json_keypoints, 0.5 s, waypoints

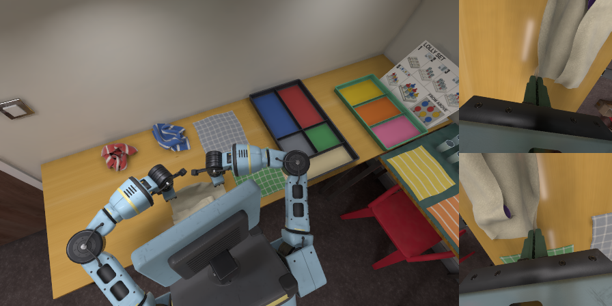R 510 -115 896, 1 0 -100, 100 0 1, 2. L 524 92 909, 0 0 -100, -100 -1 0, 2. Base. Camera 133 23 1943, 41 -22 -89, -40 -91 4
{"right": {"points": [508.8, -114.7, 1016.1, 499.0, -115.0, 896.0, 521.0, -115.1, 896.2]}, "left": {"points": [523.3, 92.5, 1029.1, 512.6, 92.3, 909.0, 534.6, 92.5, 909.1]}, "base": [0.0, 0.0, 0.000]}

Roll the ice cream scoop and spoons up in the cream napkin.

{"right": {"points": [467.8, -113.9, 1035.4, 463.8, -114.6, 914.9, 485.6, -114.6, 916.2]}, "left": {"points": [475.6, 92.1, 1053.6, 471.1, 92.3, 933.1, 494.2, 92.5, 934.5]}, "base": [-0.1, 0.0, 0.000]}
